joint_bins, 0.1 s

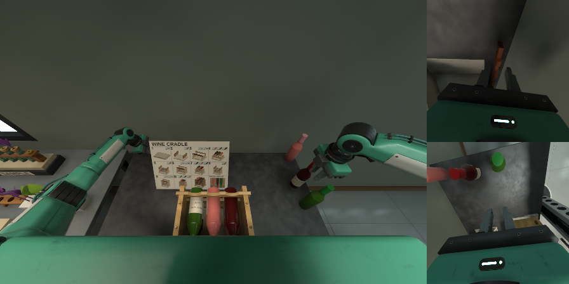R joints 59 84 -70 130 81 -84 -44, 399 -398 323, 0 0 -100, -100 0 0, 23. L joints 39 38 -39 58 75 -68 -94, 688 388 90, 18 -39 -90, 98 0 20, 34. Torso joints 799. Base. Head 0 49. Camera 135 -1 826, 65 0 -76, 0 -100 0

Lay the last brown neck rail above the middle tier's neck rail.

128 128 128 127 128 128 128 54 128 128 128 127 128 128 128 80 128 128 128 128 128 128
